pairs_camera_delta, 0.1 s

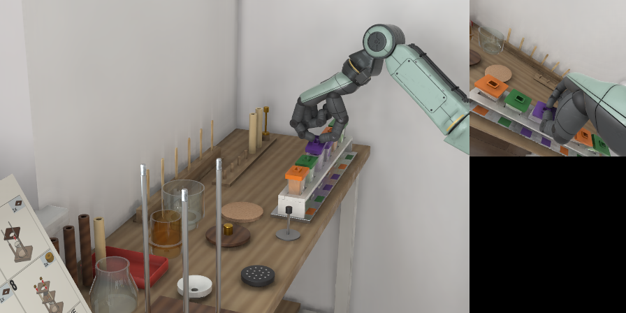R 179 -31 1703, -3 95 31, -91 -15 39, 0, tips 22 42 129, 24 69 130, 8 54 78, -14 51 69. Base. Camera 681, 1 -94 -35

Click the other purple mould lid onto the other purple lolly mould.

position x=-1 y=+0 z=+1 rotation rx=-1.3 ry=-0.3 rz=+0.8 grip=-1 thumb thumb_x=+1 thumb_y=+3 thumb_z=-1 index index_x=+1 index_y=-3 index_z=-1 middle middle_x=+0 middle_y=+0 middle_z=+0 ring ring_x=+0 ring_y=+0 ring_z=+0 | base forward=+0 left=+0 turn_left=+0.0
